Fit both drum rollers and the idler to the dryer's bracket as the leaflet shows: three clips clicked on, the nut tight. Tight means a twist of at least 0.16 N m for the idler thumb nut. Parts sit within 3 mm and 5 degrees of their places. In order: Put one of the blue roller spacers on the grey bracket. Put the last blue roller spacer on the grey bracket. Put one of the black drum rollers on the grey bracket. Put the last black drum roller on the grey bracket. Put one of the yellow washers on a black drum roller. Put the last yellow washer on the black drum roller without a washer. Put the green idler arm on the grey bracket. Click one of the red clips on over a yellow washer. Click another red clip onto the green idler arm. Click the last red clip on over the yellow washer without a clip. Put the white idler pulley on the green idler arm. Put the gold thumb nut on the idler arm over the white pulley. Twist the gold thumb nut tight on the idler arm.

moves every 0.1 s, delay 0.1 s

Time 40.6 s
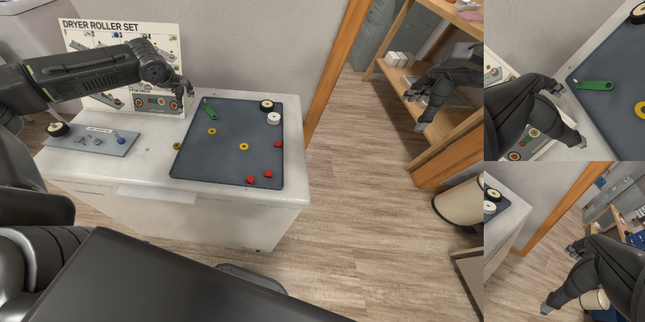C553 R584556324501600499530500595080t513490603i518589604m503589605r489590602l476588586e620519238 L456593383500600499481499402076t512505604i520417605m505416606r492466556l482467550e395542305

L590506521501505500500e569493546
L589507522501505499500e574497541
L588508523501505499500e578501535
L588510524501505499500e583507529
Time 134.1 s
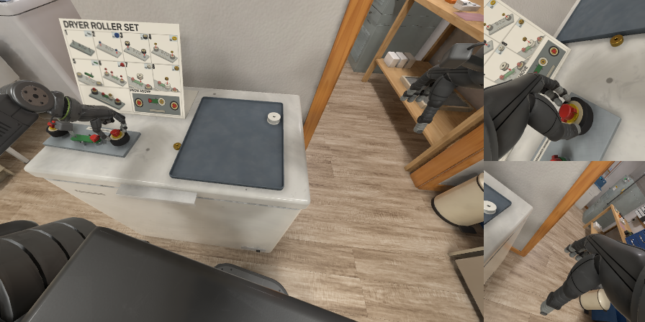C553 R584556324500600499530500595080t513490603i518589604m503589605r489590602l476588586e620519238 L399603356500600500442500419042t512490604i520438605m503432605r491466550l482466546e377564265

Lt501488499i499503500m501505500r500501503l501501503
Lt501482497i499507499m500508499r500500499l501500500
Lt502477495i499511498m499510498
Lt502480496i500506499l501500498
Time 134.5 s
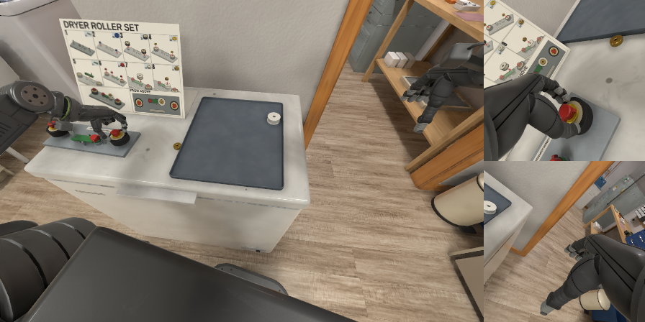C553 R584556324500600500530500595080t513490603i518589604m503589605r489590602l476588586e620519239 L399603355500600500442500419039t512487605i520440605m506432605r492466554l482467549e377564265

L502498500t501484497i500501500m500508498r500500498l500500498
L502489500t501500500i501492501m500497501r500500502l500500501
L503478500i500491501m501495502
L515474502501499500500t500509501i500487501m500491502l500501502
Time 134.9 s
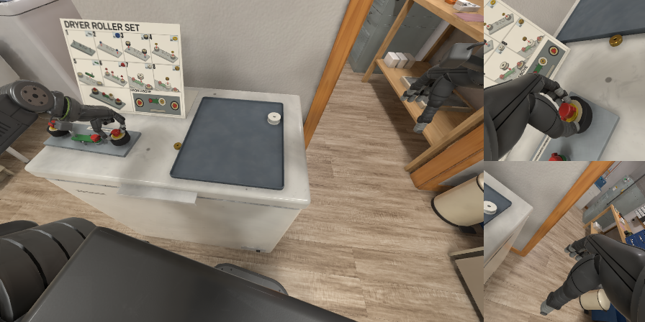C553 R584556324501600499530500595080t513490603i518589604m503589605r489590602l476588586e620519239 L399602356500600499442500419029t513482604i520442605m505439604r492466552l482467547e377564265

L531475505501498500500t500513500i500487500m500488500r500500502l500500501
L551483510500496500500t500514500i500487500m500487500l500500501
L567491514500496500500l500500501
L578498517500495500500l500500501
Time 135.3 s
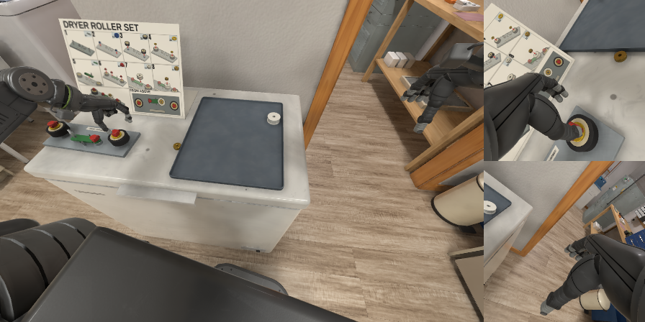C553 R584556324500600500530500595080t513490603i518589604m503589605r489590602l476588586e620519239 L406595357500600500444500417057t513495605i520425605m505426605r492466555l482467549e377561268

L583501517500496500500
L586502517501496499500
L587502516501496499500
L587503516501496499500
